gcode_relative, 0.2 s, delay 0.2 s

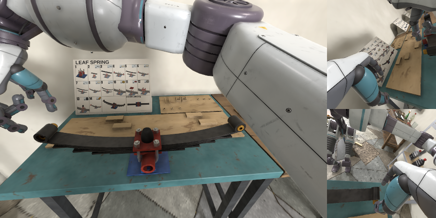R 570 313 202, 19 -9 -98, -87 45 -21, 36, tips 21 19 153, 21 96 154, 9 54 93. L 711 493 186, 17 -20 -97, -63 73 -26, 57, tips 21 -19 153, 30 -97 155, 6 -96 155. Base. Head -4 31. Camera 271 -6 390, 85 -6 -52, -7 -100 0

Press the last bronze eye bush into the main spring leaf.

T1 G91 G1 X2.1 Y-0.3 Z0.6 A0.3 B1.0 C-4.8 S35.2
T2 G91 G1 X0.0 Y0.0 Z0.0 A0.0 B0.0 C0.0 S56.7
